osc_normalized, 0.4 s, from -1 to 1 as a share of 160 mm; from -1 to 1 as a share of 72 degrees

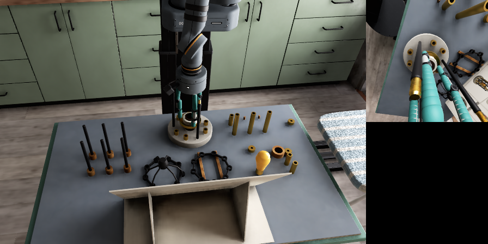R 437 -3 91, 0 0 -100, 26 97 0, 60. Base. Camera 1279 -61 863, -72 3 -69, 3 100 1

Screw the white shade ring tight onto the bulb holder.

[-0.002, -0.004, 0.008, 0.001, 0.000, 0.588, 0.07, 0.000, 0.000, 0.000]
